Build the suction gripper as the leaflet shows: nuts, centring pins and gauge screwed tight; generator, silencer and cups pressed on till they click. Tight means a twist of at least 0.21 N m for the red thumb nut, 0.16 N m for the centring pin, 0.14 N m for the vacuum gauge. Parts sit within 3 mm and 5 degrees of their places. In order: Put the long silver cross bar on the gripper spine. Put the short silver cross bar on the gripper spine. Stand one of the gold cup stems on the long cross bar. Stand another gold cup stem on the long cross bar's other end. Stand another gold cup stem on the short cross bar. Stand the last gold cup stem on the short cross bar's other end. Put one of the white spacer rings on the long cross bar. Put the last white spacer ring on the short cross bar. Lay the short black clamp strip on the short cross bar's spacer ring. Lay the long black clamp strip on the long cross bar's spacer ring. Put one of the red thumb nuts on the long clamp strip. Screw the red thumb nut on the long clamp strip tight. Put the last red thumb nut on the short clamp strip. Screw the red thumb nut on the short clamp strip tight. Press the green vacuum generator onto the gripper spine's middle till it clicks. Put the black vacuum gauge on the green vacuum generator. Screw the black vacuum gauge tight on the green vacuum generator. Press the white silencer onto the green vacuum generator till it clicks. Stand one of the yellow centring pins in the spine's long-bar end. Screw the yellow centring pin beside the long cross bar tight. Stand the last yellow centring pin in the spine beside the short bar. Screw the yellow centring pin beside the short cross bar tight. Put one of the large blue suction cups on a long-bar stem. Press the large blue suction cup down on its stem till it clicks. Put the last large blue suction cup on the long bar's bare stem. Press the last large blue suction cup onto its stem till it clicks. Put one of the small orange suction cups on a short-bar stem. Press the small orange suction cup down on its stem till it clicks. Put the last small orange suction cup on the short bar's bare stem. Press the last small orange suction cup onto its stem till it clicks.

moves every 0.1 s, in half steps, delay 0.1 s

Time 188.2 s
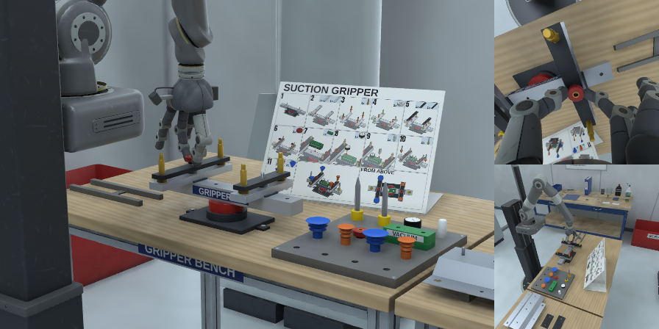C513 R466594704499600503469497595025t500474675i530608669m500522677r470607671e457440653

R500498500500522500500i500492505r500496502
R500498500i500491504m500475490r500495503
Ri500493504
Rt500514496i500496502m500480493
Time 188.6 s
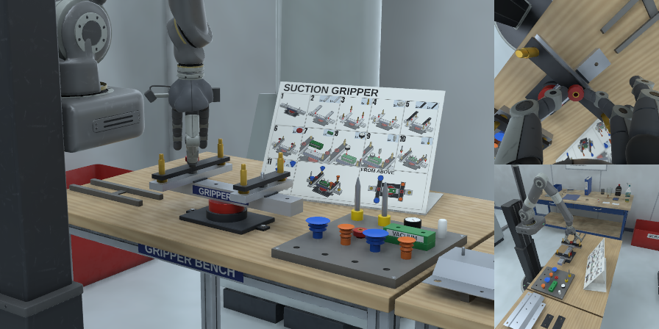C513 R466594704499600503489497599025t500474675i530598675m500521677r470603673e456440653

Rt500505499i500502499m500492498r500501499
R500498500500494500500t500499500i500504498m500501500r500503498
R500498500500456500500t500498500m500502500
R500500500500412500500t500498499m500502499
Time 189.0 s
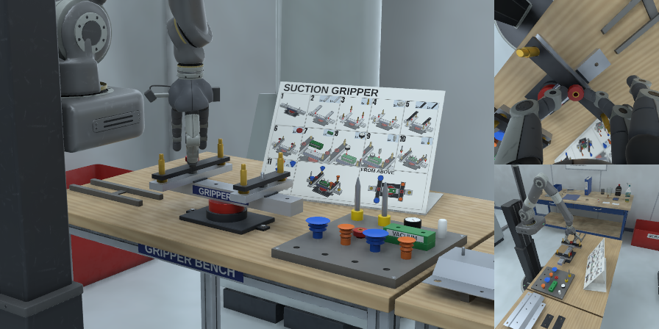C513 R466594704499600503482497598028t500472676i530599674m500523678r470603673e457440652

R500500500500392500500
R500500500500388500500
R500500500500390500500
R499500497500392500500
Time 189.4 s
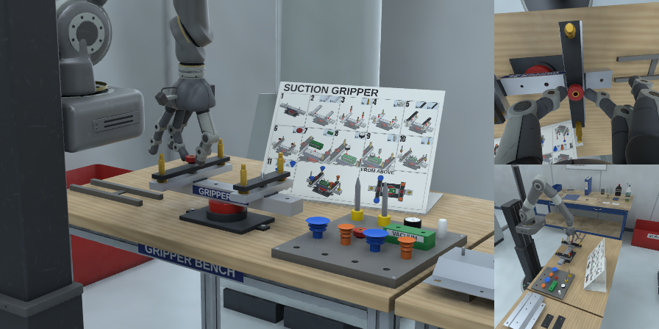C513 R465594704497600502415497553031t500470675i530600674m500524677r470604672e466443648

R501500498500392500500
R500500500500394500500e544520483
R500500500500428500500
R501500498500472500500t500501501i500507496m500502501r500506496
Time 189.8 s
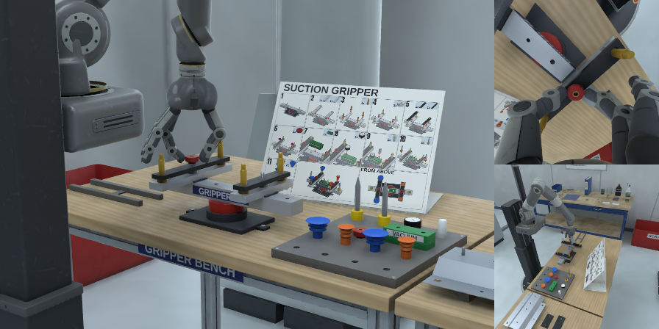C513 R465594704497600499403497476031t500470675i530600674m500524677r470604672e474446645

Ri500509495r500507496
hold
Rt500499501i500519487m500500501r500515489
Rt500502499i500517488m500497499r500514489
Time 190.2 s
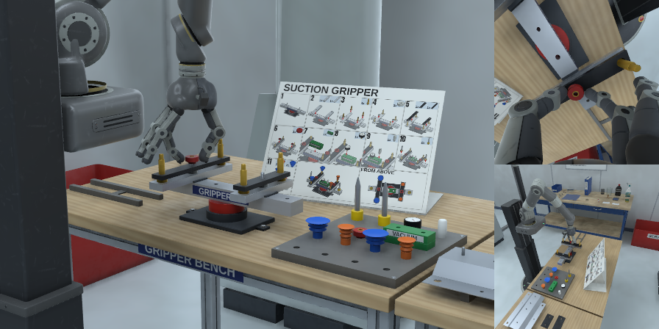C513 R466594704497600499405497470032t500471676i530608669m500526678r470611668e475446645

Rt500509497i500508494m500487496r500507494
R500500500500502500500t500516495i500499501m500477492r500499501
R500500500500504500500t500519493i500492506m500473489r500492506
R500500500500536500500t500518494i500492506r500492506
